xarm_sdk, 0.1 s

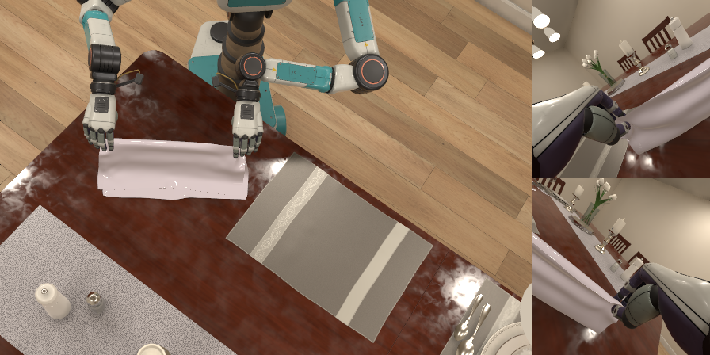R 450 -444 111, 40 -8 -91, 90 -15 40, 0, tips 14 36 122, 21 51 120, 3 49 124, -13 48 120, -28 50 106. L 503 -114 116, 40 -7 -92, -90 16 -40, 0, tips 18 -45 121, 21 -61 122, 4 -50 124, -12 -49 119, -28 -52 107. Camera 1191 -333 1557, -38 18 -91, 17 98 12
right.set_servo_cartesian([449.5, -444.2, 111.0, 156.1, 0.5, 80.1])
right.set_gripper_position(0)
right.move_thumb(14.4, 36.4, 122.2)
right.move_index(21.3, 51.4, 120.1)
right.move_middle(3.4, 49.4, 124.0)
right.move_ring(-13.0, 48.0, 119.8)
right.move_little(-27.8, 50.2, 106.0)
left.set_servo_cartesian([503.3, -113.8, 116.0, -156.2, -0.1, -100.2])
left.set_gripper_position(0)
left.move_thumb(17.8, -45.5, 121.3)
left.move_index(21.3, -60.6, 122.3)
left.move_middle(3.8, -49.8, 124.3)
left.move_ring(-12.3, -49.3, 119.4)
left.move_little(-27.9, -51.6, 106.6)

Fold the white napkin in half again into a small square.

right.set_servo_cartesian([472.3, -446.1, 131.1, 159.3, 0.4, 80.1])
right.move_thumb(16.1, 49.2, 117.2)
right.move_index(20.8, 46.8, 118.5)
right.move_middle(3.9, 44.2, 121.0)
right.move_ring(-13.0, 48.5, 119.8)
left.set_servo_cartesian([528.2, -118.0, 137.2, -159.4, 0.0, -100.2])
left.move_thumb(16.2, -54.5, 117.7)
left.move_index(20.8, -57.7, 121.8)
left.move_middle(4.7, -44.5, 121.9)
left.move_little(-27.9, -51.7, 106.8)
